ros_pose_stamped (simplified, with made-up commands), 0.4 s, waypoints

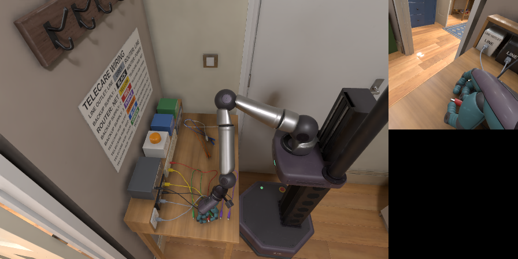R 444 315 802, -13 33 -93, 93 36 0, 8, tips 17 30 106, 18 64 108, 6 43 74, -10 40 66, -22 39 59. Base. Camera 394 685 1845, 14 -67 -73, -99 -13 -6
pose: {position: {x: 0.4436, y: 0.3149, z: 0.8023}, orientation: {x: -0.558, y: -0.809, z: -0.103, w: 0.150}}
gripper: {position: 0.0084}
thumb: {thumb_x: 0.0175, thumb_y: 0.0302, thumb_z: 0.1063}
index: {index_x: 0.0177, index_y: 0.0641, index_z: 0.1081}
middle: {middle_x: 0.0062, middle_y: 0.0432, middle_z: 0.0742}
ring: {ring_x: -0.0099, ring_y: 0.0399, ring_z: 0.0660}
little: {little_x: -0.0217, little_y: 0.0393, little_z: 0.0595}
base: {forward: 0.0000, left: 0.0000, turn_left: 0.000}

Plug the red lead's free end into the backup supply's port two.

pose: {position: {x: 0.4471, y: 0.3030, z: 0.7976}, orientation: {x: -0.558, y: -0.809, z: -0.104, w: 0.150}}
gripper: {position: 0.0078}
thumb: {thumb_x: 0.0175, thumb_y: 0.0303, thumb_z: 0.1062}
index: {index_x: 0.0177, index_y: 0.0640, index_z: 0.1080}
middle: {middle_x: 0.0062, middle_y: 0.0433, middle_z: 0.0745}
ring: {ring_x: -0.0100, ring_y: 0.0398, ring_z: 0.0660}
little: {little_x: -0.0215, little_y: 0.0393, little_z: 0.0595}
base: {forward: 0.0000, left: 0.0002, turn_left: 0.000}
